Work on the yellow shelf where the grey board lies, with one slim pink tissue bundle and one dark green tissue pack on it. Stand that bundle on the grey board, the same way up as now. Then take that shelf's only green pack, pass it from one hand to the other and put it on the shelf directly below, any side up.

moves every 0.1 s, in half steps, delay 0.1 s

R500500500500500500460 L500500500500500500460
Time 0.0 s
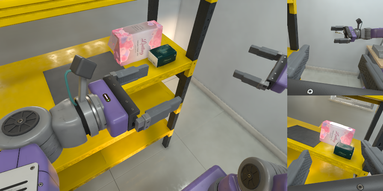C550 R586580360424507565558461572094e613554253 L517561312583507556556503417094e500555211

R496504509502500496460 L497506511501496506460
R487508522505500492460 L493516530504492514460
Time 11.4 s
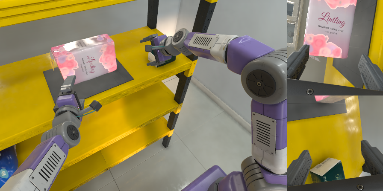C550 R517613417447565555466425557094e575557317 L453617356491526596513596475094e465573231

R586508548469492488500 L601506478491532489500
R578514555472492489500 L594506481491534489500
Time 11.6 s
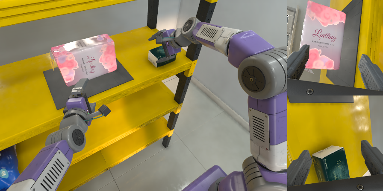C550 R526614422449573545461434564094e576560324 L465617354503530595513595470094e463575227

R578518558472494489500 L589504481493534488500
R575516555473494491500 L590504478493534488500
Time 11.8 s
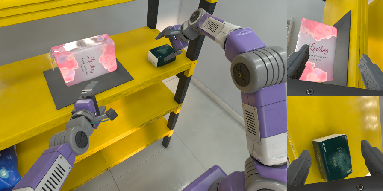C550 R535615428452580536457442569094e576567333 L474618351516532593513593466094e460580224

R566512547477494493500 L585502479491532489500
R551510537482494494500 L581502479492530491500
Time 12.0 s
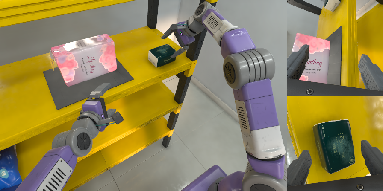C550 R543617433454584528454450573094e578576343 L484618349528534590513591461094e457584223

R530506522491496496500 L572502480495528491500
R511502507 L563502480495524491500e476540507
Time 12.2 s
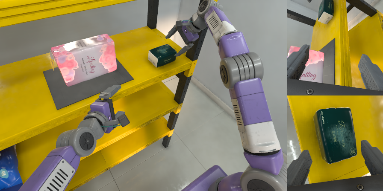C550 R547618436455586523452455575094e581583350 L492618347538535585511590458094e455588224

R499498498500500500500 L541500487496516493500
L517500494
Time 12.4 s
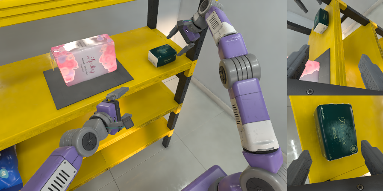C550 R547618436455586523452455575094e581583350 L497619345544536582511589456094e453591224

hold
R499500503
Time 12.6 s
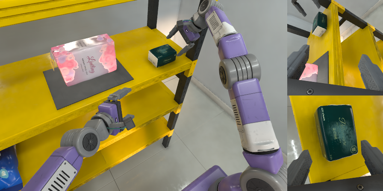C550 R547618436455586523452455575094e581583350 L497619345545536582511589455094e453591225

hold
hold
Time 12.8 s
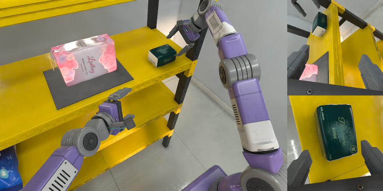C550 R546618436455586523452455575094e581584350 L497619345545536582511589455094e453591225

R489520505
R480540510
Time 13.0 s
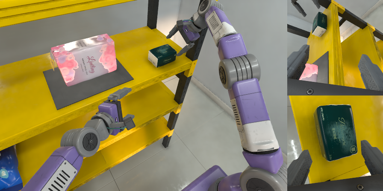C550 R546619436455586523452455575094e580584350 L497618345545535582511589456094e453591225

R477546512
R478538511
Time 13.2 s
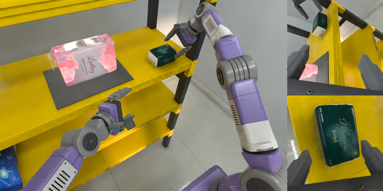C550 R543624438455586523452455575094e579586351 L497619345545536582511589455094e453591225

R482534509500502500500
R484532508
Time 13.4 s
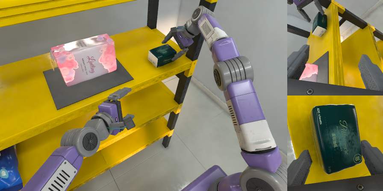C550 R541628439455586523452455575094e578588352 L497619345545535582511589456094e453591225

R482532509
R485530509
